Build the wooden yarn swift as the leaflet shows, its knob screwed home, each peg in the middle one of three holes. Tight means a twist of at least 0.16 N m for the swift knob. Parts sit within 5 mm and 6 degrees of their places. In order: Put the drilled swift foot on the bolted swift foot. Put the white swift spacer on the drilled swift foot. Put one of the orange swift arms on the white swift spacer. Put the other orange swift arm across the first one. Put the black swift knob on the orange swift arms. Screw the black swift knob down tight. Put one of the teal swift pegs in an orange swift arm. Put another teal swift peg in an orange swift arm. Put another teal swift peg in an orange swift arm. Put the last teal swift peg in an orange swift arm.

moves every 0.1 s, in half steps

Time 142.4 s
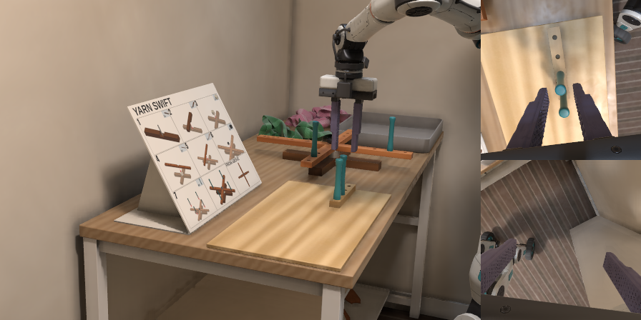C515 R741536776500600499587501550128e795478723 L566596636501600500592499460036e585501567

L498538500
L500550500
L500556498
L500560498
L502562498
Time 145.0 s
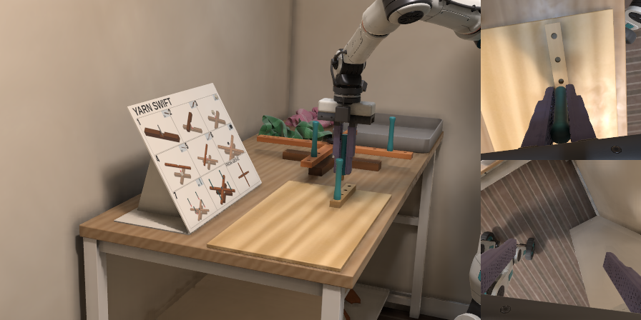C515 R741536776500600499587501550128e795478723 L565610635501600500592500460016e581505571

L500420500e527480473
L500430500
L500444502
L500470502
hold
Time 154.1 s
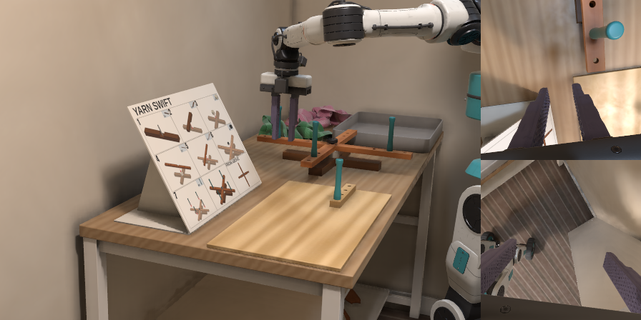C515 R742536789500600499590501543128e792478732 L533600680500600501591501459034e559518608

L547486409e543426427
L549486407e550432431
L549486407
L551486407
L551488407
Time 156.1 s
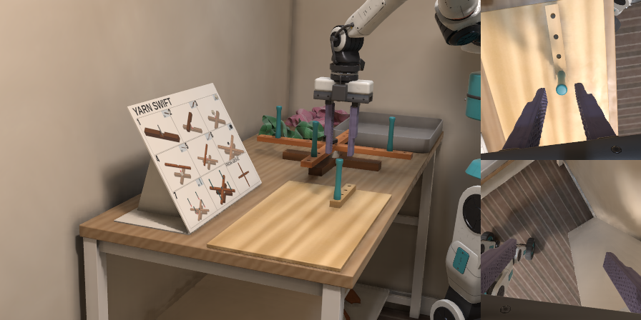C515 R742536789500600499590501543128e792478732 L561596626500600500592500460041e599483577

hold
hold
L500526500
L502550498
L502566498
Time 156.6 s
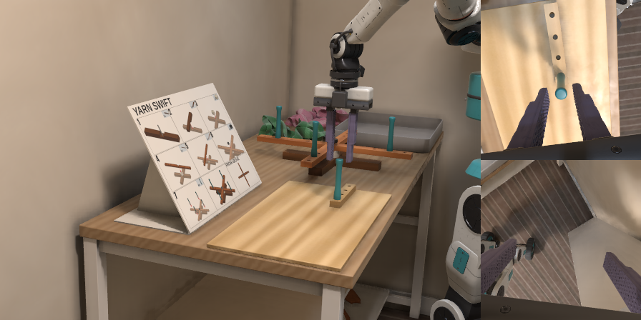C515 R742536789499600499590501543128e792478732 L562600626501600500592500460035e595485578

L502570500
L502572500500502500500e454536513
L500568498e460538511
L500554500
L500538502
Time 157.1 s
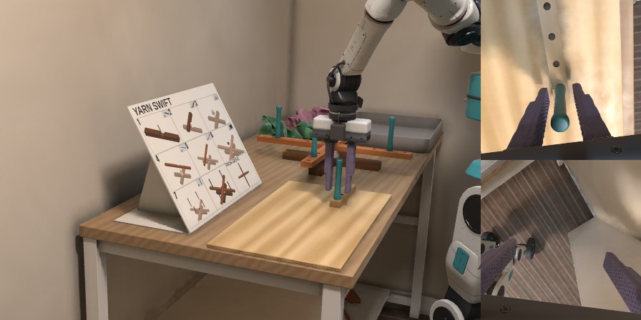C515 R742536789500600499590501543128e792478732 L562620626501600501591499459035e583494582

L500520500
hold
hold
L500498500500500500473
hold
hold
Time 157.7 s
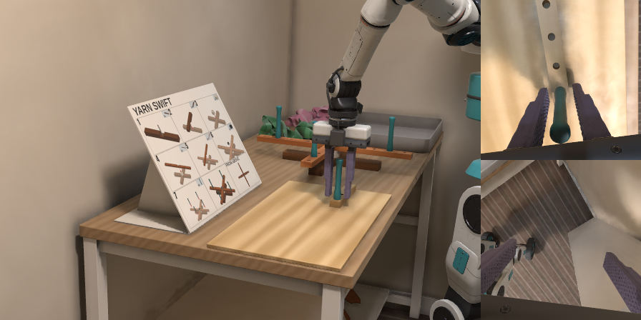C515 R742536789500600499590501543128e792478732 L562622626501600500591500460035e582495583

hold
hold
hold
L500498500
L500490500
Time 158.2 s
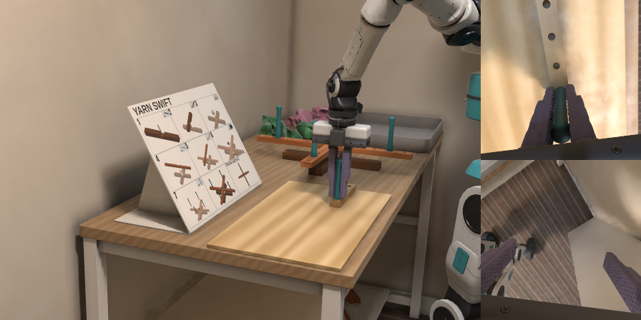C515 R742536789500600499590501543128e792478732 L562622626501600501591500460016e582495583

L500480500
L500474500
L500470498
L500460500
L502452500
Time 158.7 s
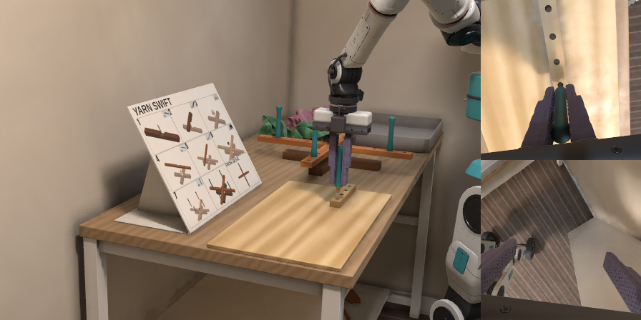C515 R742536789500600499590501543128e792478732 L562613626501600500591500460016e587490581

L500448502e536478484
L500452502
L500472500
hold
hold
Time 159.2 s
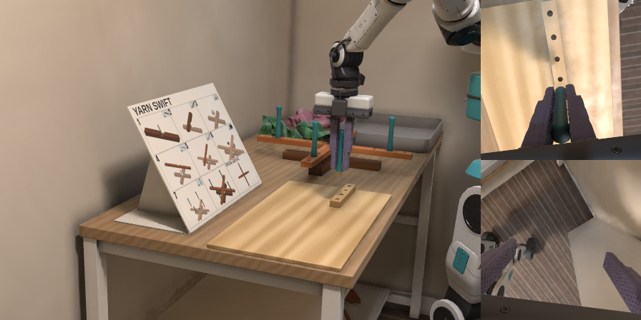C515 R742536789500600499590501543128e792478732 L562605626501600500591500460016e593486579

hold
hold
L500478500
L500458504
L499452522
L499456546
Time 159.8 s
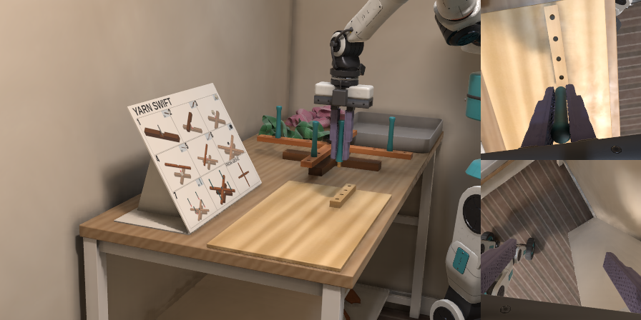C515 R742536789500600499590501543128e792478732 L562598628500600501591500459016e596484578

L494462572
L489468591
L488474599
L492482602e426546534
L496486604
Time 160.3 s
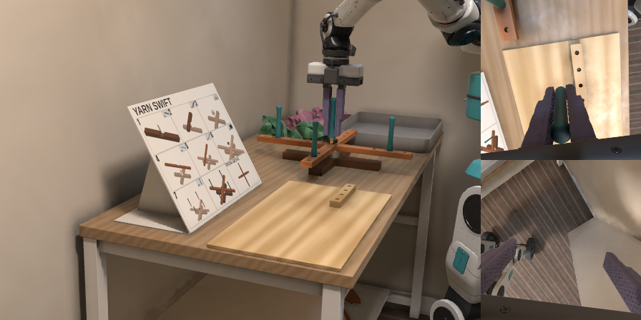C515 R742536789500600499590501543128e792478732 L560590649501600500591499460016e581491586

L498490604
L506494605
L514496606502500500500
L520500605
L524502604
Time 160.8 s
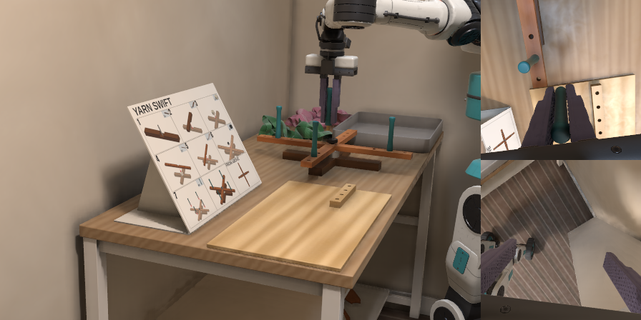C515 R742536789500600499590501543128e792478732 L562587681501600501591499460016e561513605

L526504604
L528506604e476594614
L532506602
L534506603
L534508603
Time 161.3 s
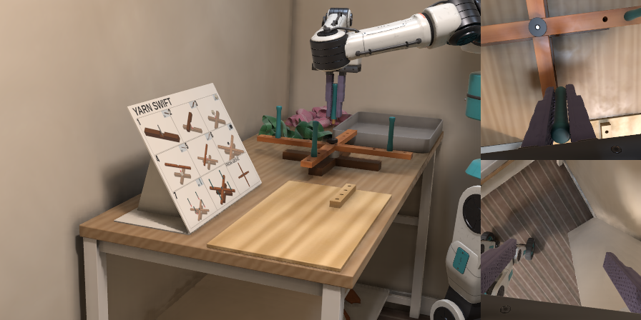C515 R742536789500600499590501543128e792478732 L569589706501600500592499460016e555538637

L534508605e511518608
L534506603e516504605
L536506603e521498597
L536508601e527494594
L532508600e534492591
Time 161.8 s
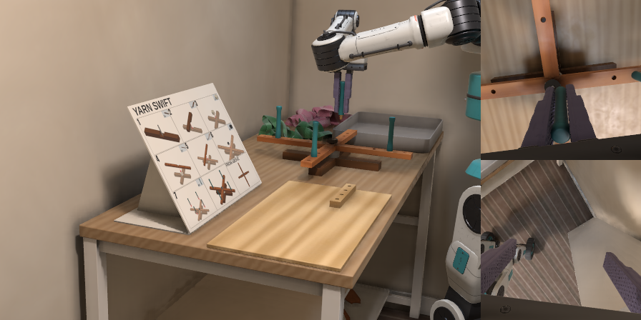C515 R742536789500600499590501543128e792478732 L580591737501600500591499460016e561540666

L533510599
L532514600
L530522600
L527532596
L521546579
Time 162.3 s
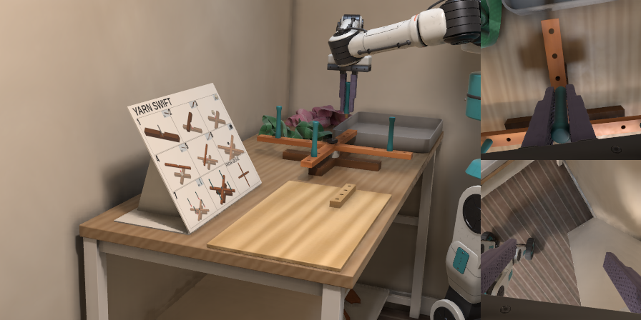C515 R742536789500600499590501543128e792478732 L588596764501600499591499460016e576539690

L517554558
L510550533
L503538512
L500524504
L500514500
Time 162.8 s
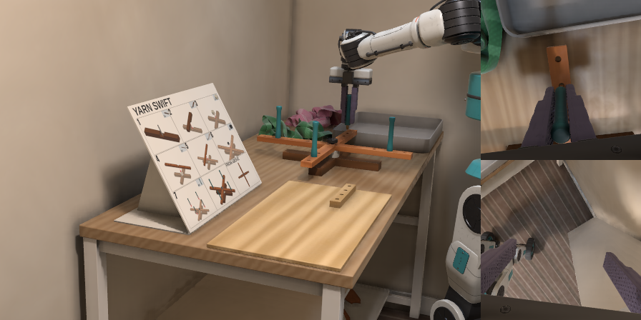C515 R742536789500600499590501543128e792478732 L591606773501600501591500460016e584541697

L500508500
hold
hold
L500500498
hold
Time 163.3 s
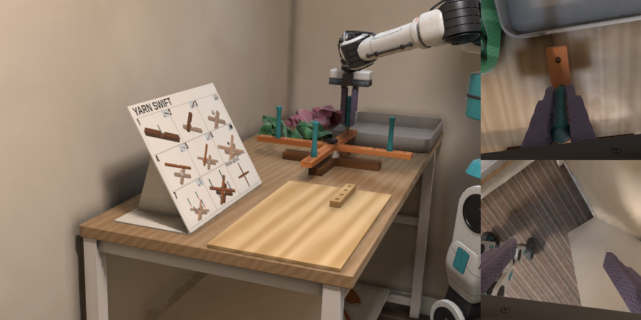C515 R742536789500600499590501543128e792478732 L591607773501600501591500460016e584542696

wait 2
L500502500
L500504500
L500506500
L500508500
L500510500
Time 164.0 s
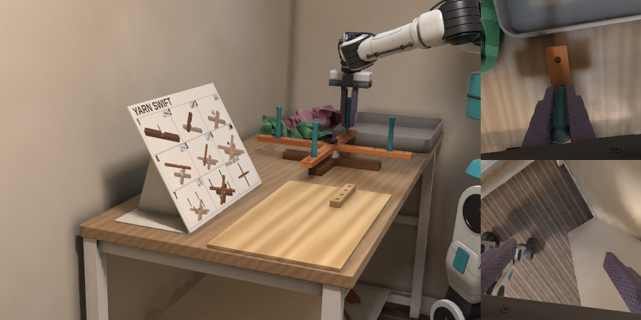C515 R742536789500600499590501543128e792478732 L591609772501600501591500460016e584542696

L500508500
L500506500
L500508500
L500508500
L500508498
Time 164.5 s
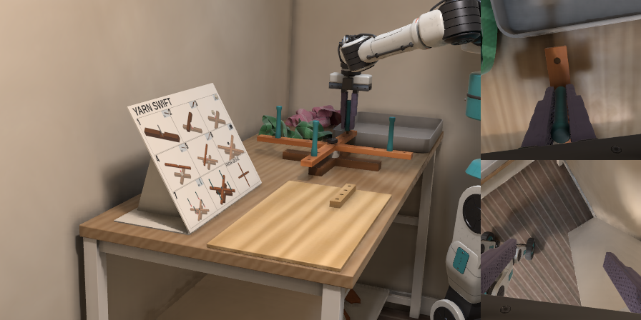C515 R742536789500600499590501543128e792478732 L591611773501600501591500460016e584543696

L500506500
L500506500
L500506500
L500506500
hold
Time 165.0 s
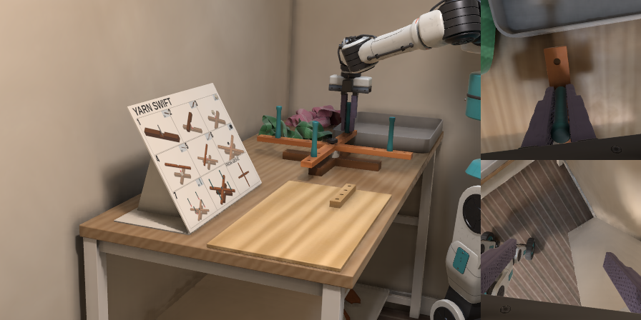C515 R742536789500600499590501543128e792478732 L591613772501600501591500460016e585544696

hold
hold
L500500500500500500517
hold
hold
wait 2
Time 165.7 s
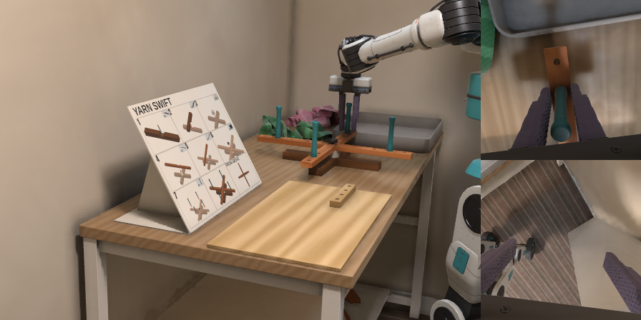C515 R742536789500600499590501543128e792478732 L591613772501600501591500460029e585544696

hold
L500492498
L500478496
L495462487500498500505
L487450472
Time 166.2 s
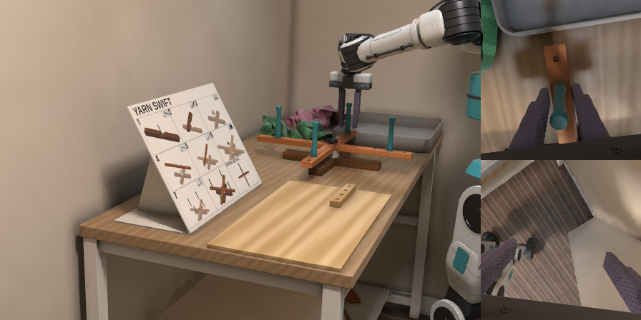C515 R742536789500600499590501543128e792478732 L591608771501600501592500460033e583543695

L481442457500500500509e454480466
L477436443
L479432437498500500514
L489436438
L508442447498500500503e468476466
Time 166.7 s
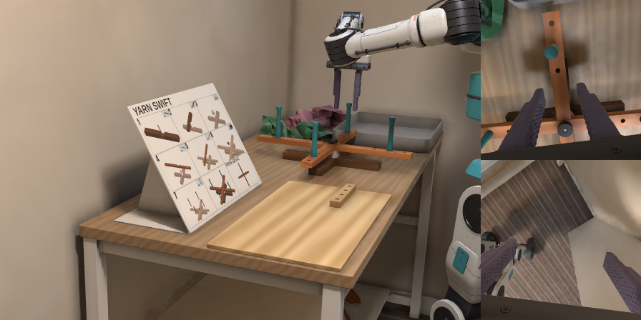C515 R742536789499600499590501543128e792478732 L586591757500600502592501460047e570538683

L529448455e475466477
L540460468e485466490
L538476482e496476502
L529488491e500484504
hold
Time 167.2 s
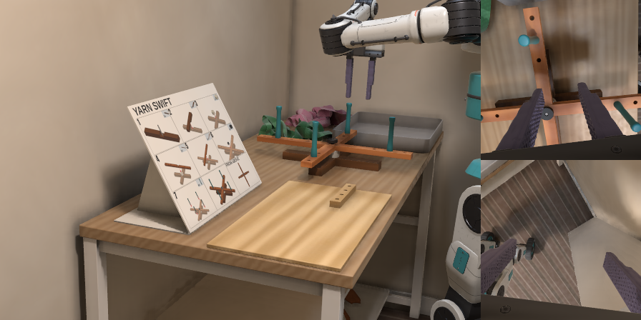C515 R742536789500600499590501543128e792478732 L594582749500600501592501460050e566531680

L504500500498500498504
hold
L500500500
hold
L500500500500500500497
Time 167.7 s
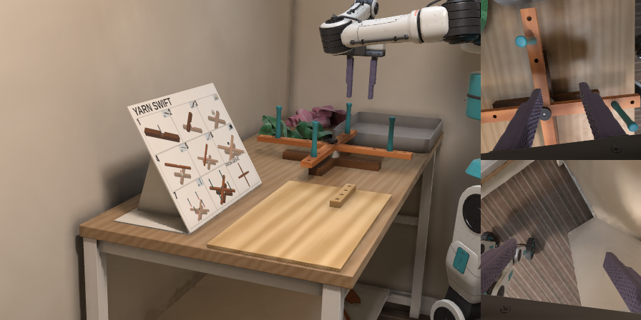C515 R742536789500600499590501543128e792478732 L595582749501600501592499460054e566531681

L500500500
hold
L500500500500500500507
hold
hold
hold
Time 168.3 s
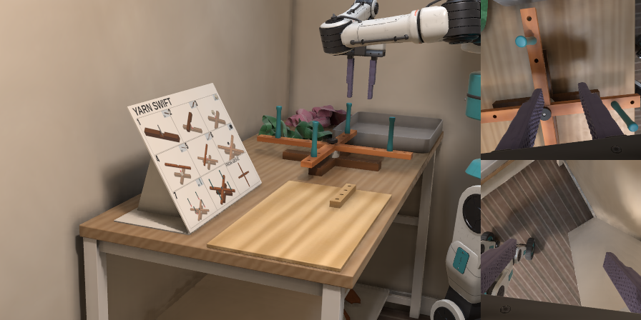C515 R742536789500600499590501543128e792478732 L595582749501600501592499460051e566531681

hold
hold
hold
hold
hold
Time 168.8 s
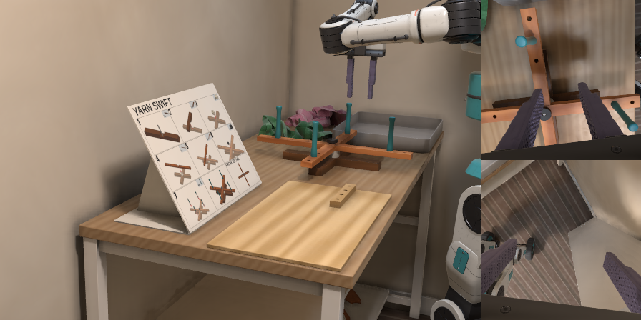C515 R742536789500600499590501543128e792478732 L595582749501600501592499460051e566531681

done
